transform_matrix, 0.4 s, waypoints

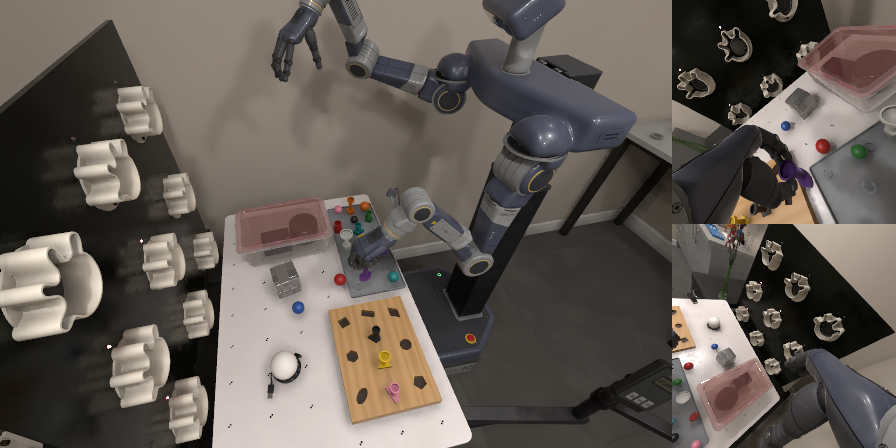R 552 -151 571, 0 0 -100, 85 52 0, 96, tips 15 -12 123, 21 106 124, 4 106 125, -13 107 122, -28 104 102. L 445 200 160, 0 0 -100, -100 -3 0, 24, tips 15 -28 124, 24 -67 125, 7 -67 125, -10 -42 58, -21 -41 53. Base. Camera 605 750 881, -10 -70 -70, -99 17 -3
right matrix: -0.522 0.853 -0.003 0.552 0.853 0.522 0.003 -0.151 0.004 -0.001 -1.000 0.571; gripper: 0.096; thumb: 0.015 -0.012 0.123; index: 0.021 0.106 0.124; middle: 0.004 0.106 0.125; ring: -0.013 0.107 0.122; little: -0.028 0.104 0.102
left matrix: 0.026 -1.000 0.002 0.445 -1.000 -0.026 -0.002 0.200 0.002 -0.001 -1.000 0.160; gripper: 0.024; thumb: 0.015 -0.028 0.124; index: 0.024 -0.067 0.125; middle: 0.007 -0.067 0.125; ring: -0.010 -0.042 0.058; little: -0.021 -0.041 0.053
base: 0.000 0.000 0.000

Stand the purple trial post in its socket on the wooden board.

right matrix: -0.522 0.853 -0.003 0.552 0.853 0.522 0.003 -0.150 0.004 -0.001 -1.000 0.571
left matrix: 0.221 -0.975 0.002 0.469 -0.975 -0.221 0.001 0.294 -0.001 -0.002 -1.000 0.166; gripper: 0.009; thumb: 0.015 -0.036 0.122; index: 0.024 -0.063 0.124; middle: 0.007 -0.065 0.124; ring: -0.010 -0.043 0.057; little: -0.021 -0.042 0.052
